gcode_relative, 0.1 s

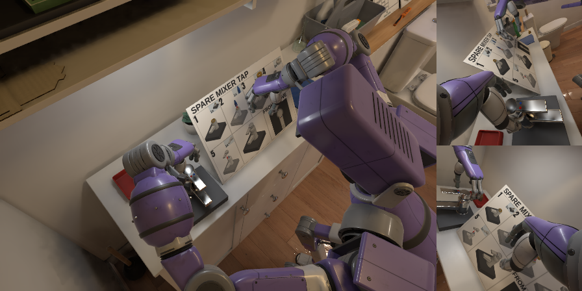R 447 -157 215, 0 0 -100, 99 14 0, 38, tips 15 20 125, 24 73 125, 6 73 126, -10 41 66. L 571 99 155, -4 -2 -100, -6 100 -1, 65, tips 15 -7 124, 24 -86 125, 6 -87 125, -10 -40 66. Camera 308 401 825, 27 -51 -82, -89 -45 -2

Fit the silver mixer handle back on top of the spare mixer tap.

T2 G91 G1 X-0.3 Y4.7 Z12.4 A-0.1 B-0.9 C0.5 S64.9
